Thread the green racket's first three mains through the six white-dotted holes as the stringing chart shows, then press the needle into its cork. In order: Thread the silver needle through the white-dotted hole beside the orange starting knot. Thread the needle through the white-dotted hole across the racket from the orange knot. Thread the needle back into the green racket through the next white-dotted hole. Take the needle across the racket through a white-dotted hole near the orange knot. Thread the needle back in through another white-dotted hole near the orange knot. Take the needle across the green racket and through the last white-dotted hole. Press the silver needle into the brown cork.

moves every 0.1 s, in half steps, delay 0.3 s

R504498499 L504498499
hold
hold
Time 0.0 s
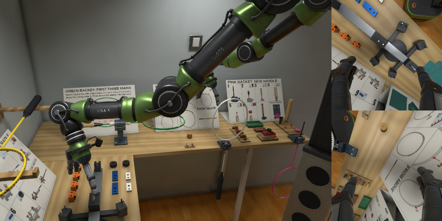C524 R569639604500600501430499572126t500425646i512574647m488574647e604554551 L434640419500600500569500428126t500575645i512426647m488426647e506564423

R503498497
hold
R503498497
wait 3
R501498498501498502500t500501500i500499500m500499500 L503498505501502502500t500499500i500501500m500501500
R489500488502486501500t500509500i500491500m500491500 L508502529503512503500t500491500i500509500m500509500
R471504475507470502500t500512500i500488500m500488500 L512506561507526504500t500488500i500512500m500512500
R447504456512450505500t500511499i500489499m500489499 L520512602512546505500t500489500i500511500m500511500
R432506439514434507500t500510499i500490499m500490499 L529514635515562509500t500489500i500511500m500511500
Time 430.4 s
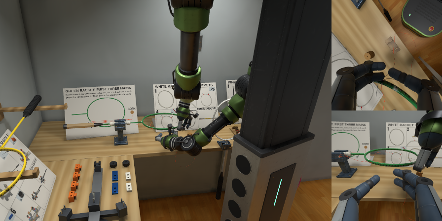C524 R504659531482524595597490521029t500476645i512522646m488522646e589580492 L532665558514597520446525419005t500512629i512489630m488489630e523576481

hold
L505494497t500503500i500497500m500497499
L509488494m500496499
L507474494t500503500m500495499
L501466498m500498500
L490464509498500499500
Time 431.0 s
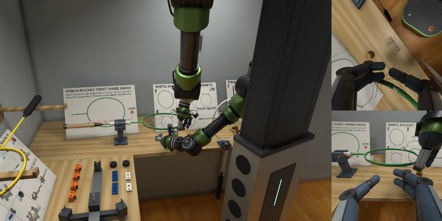C524 R504659531482524595597490521029t500476645i512522646m488522646e589580492 L532665558514597520446525419006t500512629i512489630m488489631e523576481

L476470521497502497500
L466478529495502495500
L461484533494502493500
L459490533494502493500
L462494535497502495500
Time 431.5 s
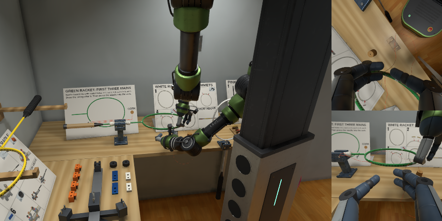C524 R504659531482524595597490521029t500476645i512522646m488522646e589580492 L531659560515597520446525419012t500515630i512486630m488486630e523576480

L474504527
L489514520499502498500
L496514509
L501510502
hold
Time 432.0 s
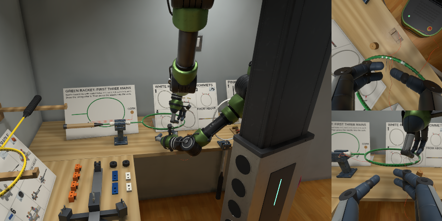C524 R504659531482524595597489521029t500476645i512522646m488522646e589580492 L524658566519597516446524419012t500515630i512486630m488486630e520572488

hold
hold
hold
hold
hold
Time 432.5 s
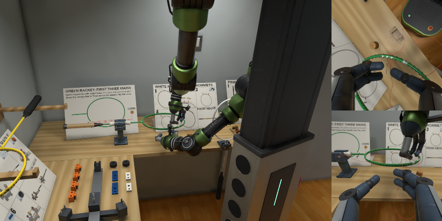C524 R504659531482524595597490521029t500476645i512522646m488522646e589580492 L524660567519597516446524420012t500515630i512486630m488486630e520571491

hold
hold
hold
hold
hold
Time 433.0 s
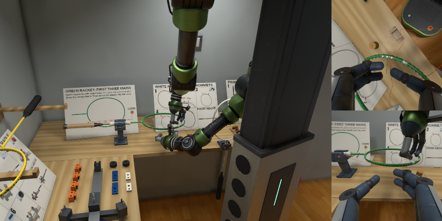C524 R504659531482524595597490521029t500476645i512522646m488522646e589580492 L524660567519597516446524420012t500515630i512486630m488486630e520571491

hold
hold
hold
hold
hold
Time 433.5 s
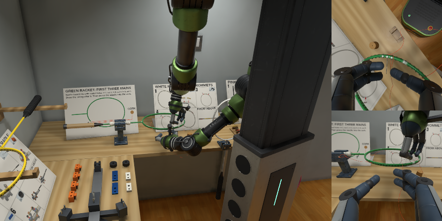C524 R504659531482524595597490521029t500476645i512522646m488522646e589580492 L524660567519597516446524420012t500515630i512486630m488486630e520571491

hold
hold
hold
hold
hold
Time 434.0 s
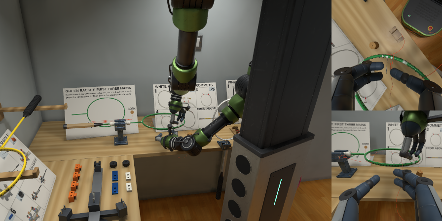C524 R504659531482524595597490521029t500476645i512522646m488522646e589580492 L524660567519597516446524420012t500515630i512486630m488486630e520571491

hold
hold
hold
hold
hold
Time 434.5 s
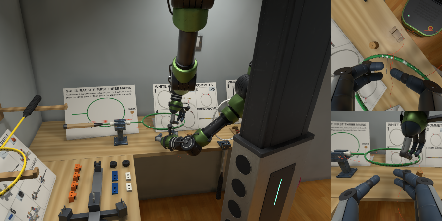C524 R504659531482524595597490521029t500476645i512522646m488522646e589580492 L524660567519597516446524420012t500515630i512486630m488486630e520571491

hold
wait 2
L502488499
L502478499
L502468499
L502464499
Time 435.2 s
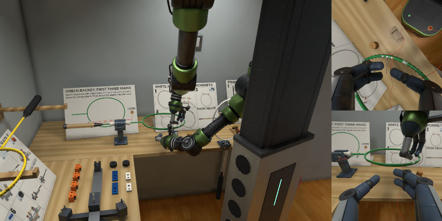C524 R504659531482524595597490521029t500476645i512522646m488522646e589580492 L524660567519597516446524420012t500515630i512486630m488486630e520571491

L500466500
L499472498
hold
hold
hold
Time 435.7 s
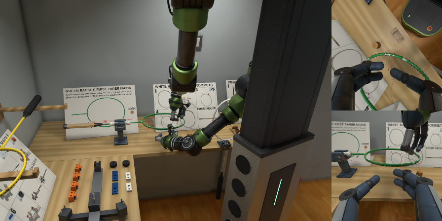C524 R504659531482524595597490521029t500476645i512522646m488522646e589580492 L524655567519597516446524420012t500515630i512486630m488486630e520572489

hold
hold
hold
hold
hold
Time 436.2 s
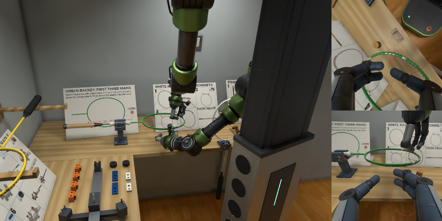C524 R504659531482524595597490521029t500476645i512522646m488522646e589580492 L524653567519597516446524420012t500515630i512486630m488486630e519572488

hold
Lt500508500i500492500m500493500
Lt500516500i500484500m500484500
Lt500517502i500482502m500482502
hold
Lt500506501m500494501
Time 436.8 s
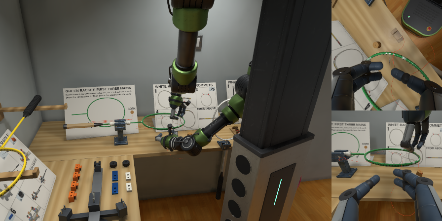C524 R504659531482524595597490521029t500476645i512522646m488522646e589580492 L524653567519597516446524420020t500519630i512483630m488482630e519572488

hold
hold
hold
hold
hold
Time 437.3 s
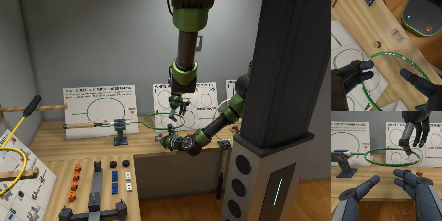C524 R504659531482524595597490521029t500476645i512522646m488522646e589580492 L524653567519597516446524420050t500534631i512467632m488467632e519572488

hold
hold
hold
hold
L499504498t500494498i500506498m500506498
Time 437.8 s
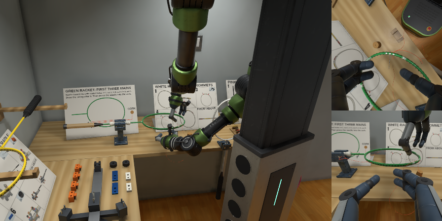C524 R504659531482524595597490521029t500476645i512522646m488522646e589580492 L524653567519597516446524420050t500534631i512467632m488467632e519572488

L499510498t500488498i500512498m500512498
L500520500i500511499m500511499
L500528500t500488500i500512500m500512500
L500530500t500498499i500501499m500501499
L501526498t500492497i500506498m500505498
L501520498t500495500i500505500m500505500
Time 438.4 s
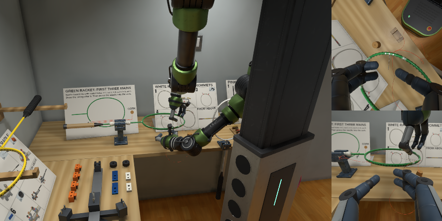C524 R504659531482524595597490521029t500476645i512522646m488522646e589580492 L524655567519597516446524420029t500524629i512477631m488478631e519572489

L501514498t500496501i500504501m500504501
Li500503501m500503501
Lt500494497i500504498m500504498
Lt500499500i500501500m500501500
hold
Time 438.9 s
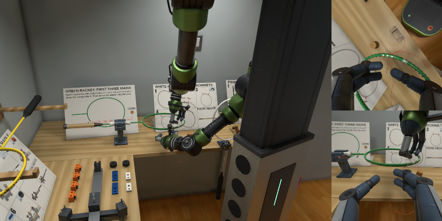C524 R504659531482524595597490521029t500476645i512522646m488522646e589580492 L523659567519597516446524420014t500516629i512484631m488484630e519571491

hold
L502502499
L504506501499500498500
L507508502497500497500
L507510504497500495500
L507510504
L505508503
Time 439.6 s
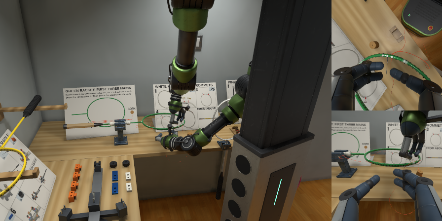C524 R504659531482524595597490521029t500476645i512522646m488522646e589580492 L524660567519597516446524420012t500515629i512486630m488486630e519570492

L506508500499502498500
L504508499
L504506499
L504506499500500500500
hold
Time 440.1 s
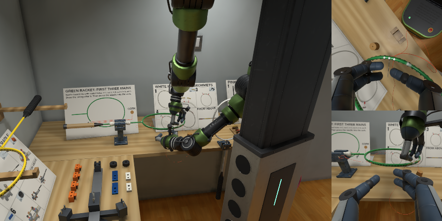C524 R504659531482524595597490521029t500476645i512522646m488522646e589580492 L525662568522596515446524419012t500515629i512486630m488486630e519568495

hold
hold
hold
Lt500495500i500505500m500505500
hold
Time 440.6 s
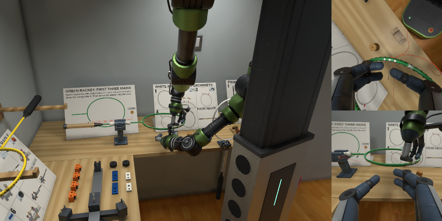C524 R504659531482524595597490521029t500476645i512522646m488522646e589580492 L525663568522596514446524419012t500515629i512486630m488486630e520567497

Lt500495500i500505500m500505500
Lt500495500i500505500m500505500
Lt500501500i500505500m500505500
Lt500501500i500505500m500505500
Li500505500m500500499
L501498498i500505500m500499500
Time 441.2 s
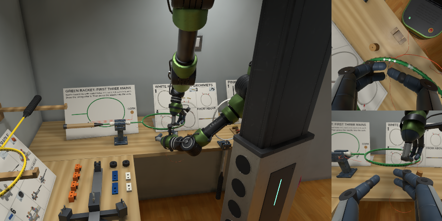C524 R504659531482524595597490521029t500476645i512522646m488522646e589580492 L525664568522596514446524419001t500509630i512491631m488491631e520567497

L501498496t500498499i500501499m500502499
L498498494t500496498i500501498m500504499
L498498492t500495497i500502497m500504498
hold
L498500494i500502499m500502499
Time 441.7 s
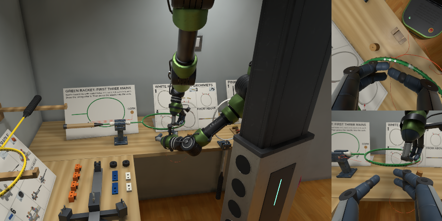C524 R504659531482524595597490521029t500476645i512522646m488522646e589580492 L525663568522596514446524419000t500511630i512496631m488494630e520567497

Lt500499499
Lt500499500
hold
hold
hold
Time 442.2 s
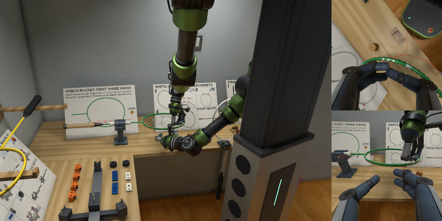C524 R504659531482524595597490521029t500476645i512522646m488522646e589580492 L525663568522596514446524419000t500507628i512496630m488495630e519568496

L501498498
hold
hold
hold
Lm500502499
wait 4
Lt500501500i500499500m500499500
Lt500505501i500494500m500494500
Lt500507501i500491500m500491500
Lt500506501i500492500m500491501
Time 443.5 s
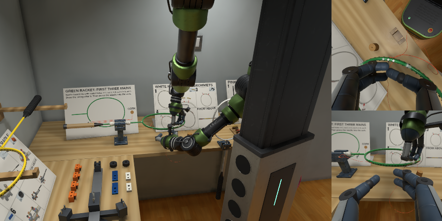C524 R504659531482524595597490521029t500476645i512522646m488522646e589580492 L525663568522596514446524419000t500507628i512496630m488496630e519568496

Lm500495501
hold
Lt500501500
hold
hold
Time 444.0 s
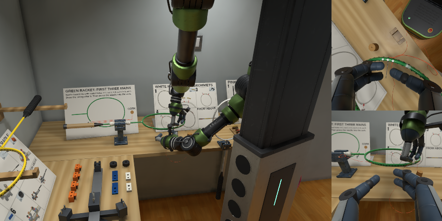C524 R504659531482524595597490521029t500476645i512522646m488522646e589580492 L525663567522596514446524419010t500514629i512487630m488487630e519568496

L499494498
L499492498
L499486496
L499482496
L501484496
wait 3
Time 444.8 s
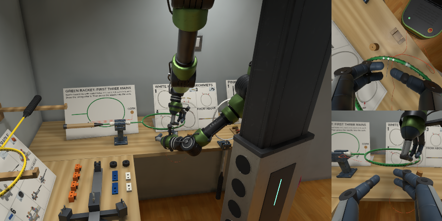C524 R504659531482524595597490521029t500476645i512522646m488522646e589580492 L525661568522596514446524419012t500515629i512486630m488486631e519569494

hold
L501502502t500499500i500501500m500501500
L503504503t500494497i500504498m500504498
L502506506t500499500i500501500m500501500
L503508503498500499500t500494497i500504498m500505498
Lt500500502i500501501m500501501
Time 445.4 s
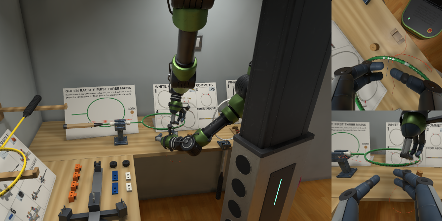C524 R504659531482524595597490521029t500476645i512522646m488522646e589580492 L525661567522596514446524419011t500515629i512487630m488487631e519569494

L502502501t500497499i500502499m500502499
L502500499500500500500t500502502i500499501m500499501
Li500500501
hold
hold
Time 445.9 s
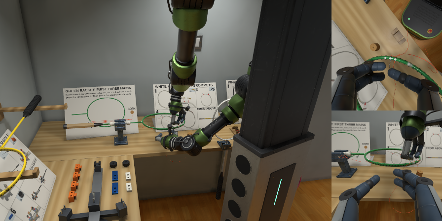C524 R504659531482524595597490521029t500476645i512522646m488522646e589580492 L525662568523596513446524419003t500510628i512490629m488490630e519567497

hold
hold
L501500498
L501502498
L501504498
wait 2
L502500499
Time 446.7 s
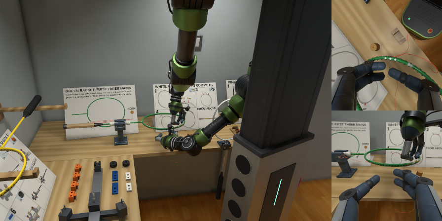C524 R504659531482524595597490521029t500476645i512522646m488522646e589580492 L525662568523596514446524419005t500512629i512490630m488489630e519567497

hold
hold
hold
L503500497
L503502495
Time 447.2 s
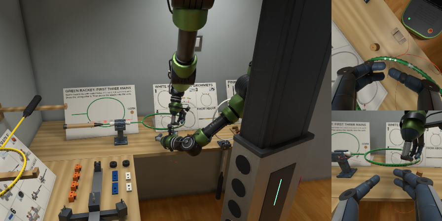C524 R504659531482524595597490521029t500476645i512522646m488522646e589580492 L525663568523596514446524419005t500512629i512490630m488489630e519567497

hold
hold
hold
Lt500496500i500504500m500504500
Lt500495500i500505500m500505500
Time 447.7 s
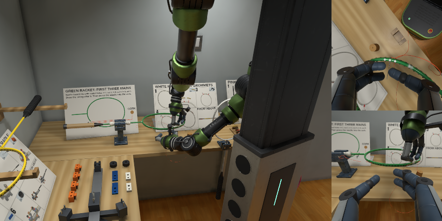C524 R504659531482524595597490521029t500476645i512522646m488522646e589580492 L525663568523596514446524419005t500512629i512490630m488489630e520567497

Lt500495500i500505500
Lt500501500i500505500m500505500
Li500505500m500499500
Li500505500m500499500
L501500496t500496498i500500499m500501499
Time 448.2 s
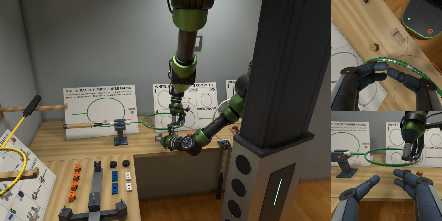C524 R504659531482524595597489521029t500476645i512522646m488522646e589580492 L525663568523596514446524419000t500509630i512494631m488493631e520567497

Lt500494497i500501498m500504498
L498500494t500494497
L498500494t500496498
L497502497m500502499
L499502496
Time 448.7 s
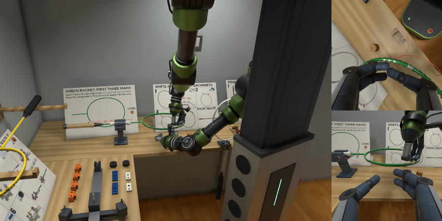C524 R504659531482524595597490521029t500476645i512522646m488522646e589580492 L525663568523596514446524419000t500508629i512496631m488494630e520567497

hold
hold
L499500496501500502500
L497498497503500503500
L498496499
L498496499503500503500
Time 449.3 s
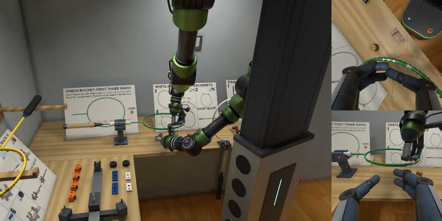C524 R504659531482524595597490521029t500476645i512522646m488522646e589580492 L525663568523596514446524419000t500506628i512496630m488494630e519567497

L499496498503500503500
hold
hold
hold
hold
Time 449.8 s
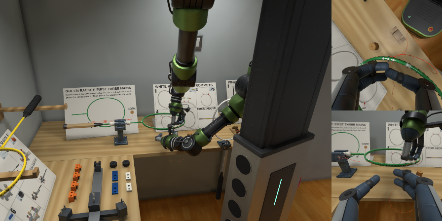C524 R504659531482524595597490521029t500476645i512522646m488522646e589580492 L525663568521597515446524420000t500506628i512496630m488495630e520568495

L500498500
hold
hold
L500500500i500502499m500502499
Lt500498499
L498500499
